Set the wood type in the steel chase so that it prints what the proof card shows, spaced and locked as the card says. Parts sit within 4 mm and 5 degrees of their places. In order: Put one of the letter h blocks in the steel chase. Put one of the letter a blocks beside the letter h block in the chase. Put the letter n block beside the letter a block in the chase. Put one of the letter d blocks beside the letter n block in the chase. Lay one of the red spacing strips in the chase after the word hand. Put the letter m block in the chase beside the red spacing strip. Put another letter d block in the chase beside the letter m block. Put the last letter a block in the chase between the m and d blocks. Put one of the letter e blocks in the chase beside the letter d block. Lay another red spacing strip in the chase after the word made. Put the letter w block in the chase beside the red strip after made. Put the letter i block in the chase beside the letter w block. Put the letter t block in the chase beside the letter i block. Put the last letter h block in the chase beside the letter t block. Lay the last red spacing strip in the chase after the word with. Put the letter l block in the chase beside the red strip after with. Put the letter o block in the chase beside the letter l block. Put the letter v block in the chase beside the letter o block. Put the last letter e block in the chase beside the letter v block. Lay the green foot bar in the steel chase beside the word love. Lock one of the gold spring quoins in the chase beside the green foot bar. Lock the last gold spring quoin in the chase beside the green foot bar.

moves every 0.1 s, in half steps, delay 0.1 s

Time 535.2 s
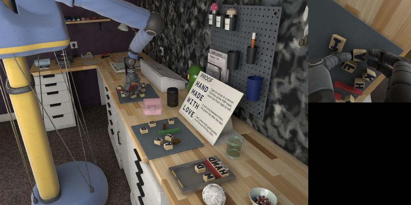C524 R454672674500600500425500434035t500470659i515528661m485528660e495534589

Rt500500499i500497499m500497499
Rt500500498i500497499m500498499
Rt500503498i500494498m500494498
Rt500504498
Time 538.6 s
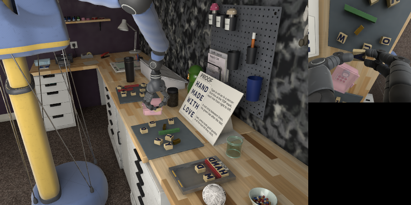C524 R499649563500600500415500448027t500473659i515523660m485523660e481498480

R547504384500506498500e449484436
R543506384500508500500e454486445
R545504384500508498500e458490455
R547504386500506498500e463490461
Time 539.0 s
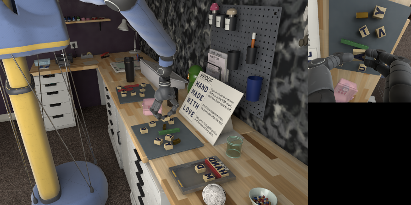C524 R510650537500600500412500453027t500473659i515523660m485523660e470494466

R547504388498506498500
R548506390498506498500
R545506388500506500500
R545502388500506500500
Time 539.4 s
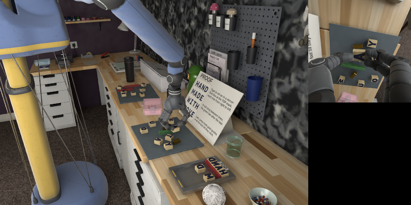C524 R521653512500600500410500457027t500473659i515523660m485523660e463492458

R547502384500506498500
R547504382498506498500e498502498
R549504382498506498500e509502507
R549504384500506498500
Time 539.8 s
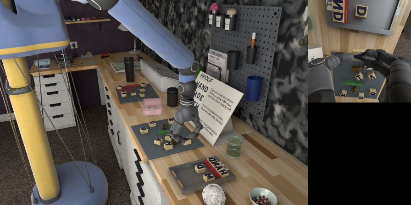C524 R533654482500600500408500461027t500473659i515523660m485523660e459491455

R547508384500508498500
R545512388498508498500
R537520409
R525528432498504498500
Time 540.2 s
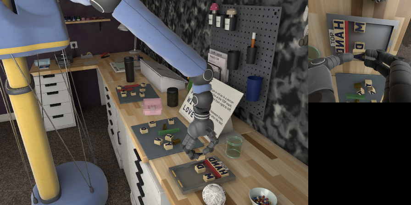C524 R544658458499600501406500466027t500473659i515523660m485523660e462495459

R511528463498504498500
R501524486
R498514498
R496504500
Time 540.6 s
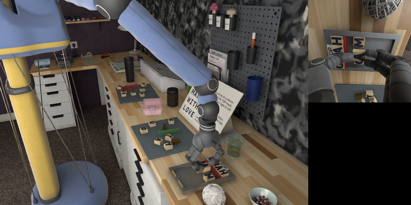C524 R545664453500600500405500467027t500473659i515523660m485523660e465499462

hold
hold
hold
R498496502
hold
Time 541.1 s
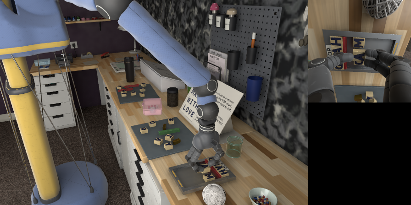C524 R546665453500600500405500467027t500473659i515523660m485523660e465500462

R498494504
hold
hold
hold
R496500500
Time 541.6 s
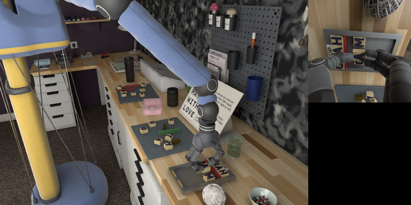C524 R546664453500600500405500467027t500473659i515523660m485523660e465500462

R496504500
R496510500500502500500
R498514500
R498516498
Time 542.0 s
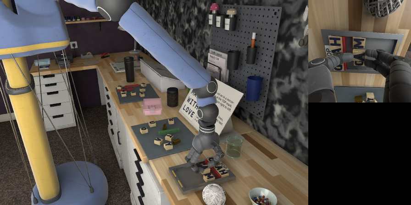C524 R546667453500600500405500468027t500473659i515523660m485523660e466502463

R498514498
R498510498
R498504496t500507496i500494497m500495498
Rt500503499i500498499m500498499
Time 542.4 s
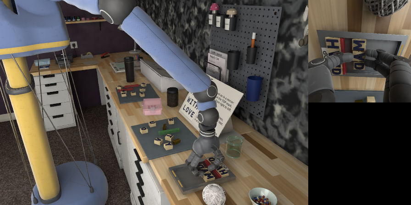C524 R546671452500600500405500468027t500473659i515523660m485523660e467504465

Rt500499500i500501500m500501500
R496496500t500498500i500502500m500502500
R496496500t500496500i500504500m500504500
Ri500505500m500505500
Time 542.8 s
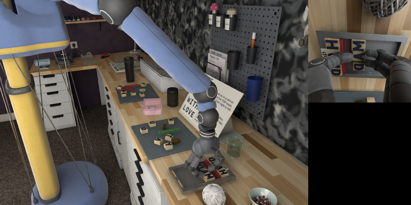C524 R546671452500600500405500468031t500471659i515525660m485525660e467504465

Rt500498500
Rt500500499
Rt500501500
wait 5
R496494500
hold
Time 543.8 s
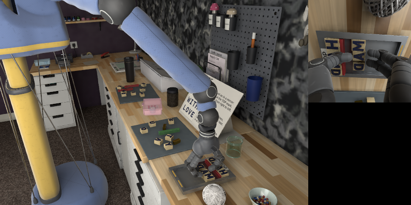C524 R546671452500600500405500468036t500470659i515528661m485528660e467504465

hold
hold
R496480500e509498507
R496460504
R492446525
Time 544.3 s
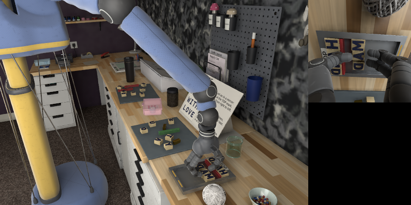C524 R545668452500600500405500468036t500470659i515528661m485529660e466501463

R484444551500498500500t500498500i500503500m500503500
R474456582500494500500
R468472609500490502500t500498500m500502500
R467482623500484502500
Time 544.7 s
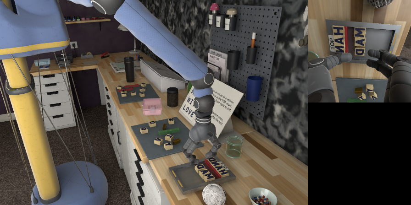C524 R541658466501600499406501465039t500468659i515531661m485531660e462494458

R467486623500478502500e513494513
R463486621502474502500e519496517
R463484619502474502500e517498517
R465486621502474500500e526506524
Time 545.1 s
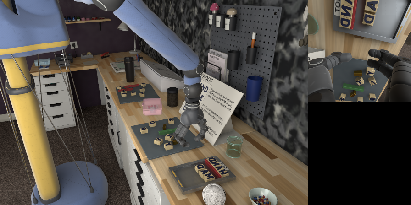C524 R534656492500600500414500450040t500468659i515531661m485531660e463492459

R468488625500476500500e533506532
R467488623500476502500e535506535
R467486621502474502500e535508537
R465488619502474502500e540508545
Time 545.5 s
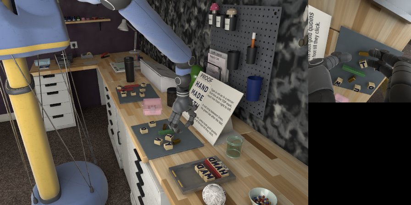C524 R529654516501600499423500436040t500468659i515531661m485531660e468493464

R465490617500476500500e542510549
R467486619500476500500e542510551
R467484619500474500500e545508557
R467484621500474502500
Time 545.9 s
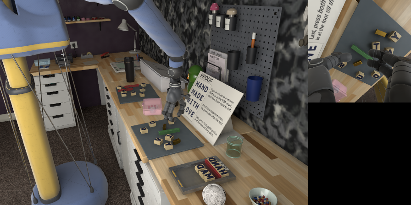C524 R521651546501600500439500421040t500468659i515531661m485531660e479494477

R465488623500474502500
R465488621500474500500
R465490619502476500500e546508579
R463494619502476500500
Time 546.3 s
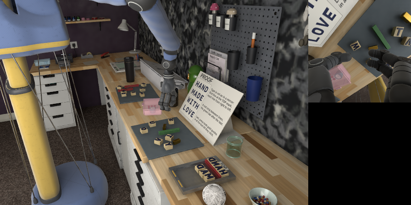C524 R514649573500600500456500410040t500468659i515531661m485531660e490496493

R465496617500474500500
R463496619500474502500
R463496621500474500500
R463498621500476500500e536512607
